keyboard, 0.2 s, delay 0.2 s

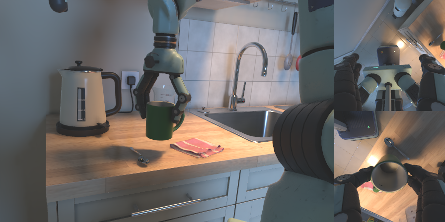R -7 168 694, -1 100 0, -86 -1 52, 69, tips 0 -47 176, 15 44 178, -15 45 178. L -192 -65 308, 0 100 0, 35 0 94, 152, tips 0 92 177, 15 -91 178, -15 -91 178. Camera 290, 1 23 97, 100 -6 0

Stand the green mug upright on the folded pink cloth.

R> d38 f2 w22 x15
